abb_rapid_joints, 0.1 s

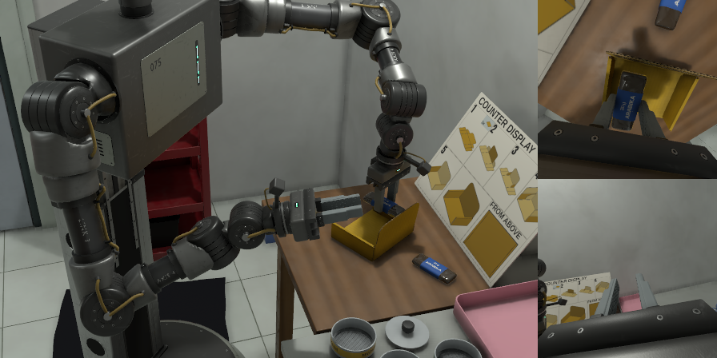R joints 12 14 -45 120 19 -20 2, 543 -26 319, 86 47 22, 46 -88 10, 30. L joints 81 42 -107 97 -69 -9 127, 496 321 81, 0 0 -100, -30 -95 0, 39. Torso joints 803. Camera 910 -1063 1142, -38 72 -57, 88 47 1
T_ROB_R: MoveAbsJ [12.2,13.6,-44.9,119.9,19.1,-20.0,2.3], vmax, fine, tool0;
T_ROB_R: g_MoveTo 30.3;
T_ROB_L: MoveAbsJ [81.5,42.2,-106.7,97.1,-68.6,-8.8,126.8], vmax, fine, tool0;
T_ROB_L: g_MoveTo 39.1;
Set_torso [803.3];

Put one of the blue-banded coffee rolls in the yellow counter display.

T_ROB_R: MoveAbsJ [12.3,13.6,-44.9,119.8,19.1,-20.0,2.4], vmax, fine, tool0;
T_ROB_L: MoveAbsJ [78.8,40.8,-107.1,93.5,-66.3,-9.7,124.5], vmax, fine, tool0;
T_ROB_L: g_MoveTo 29.3;
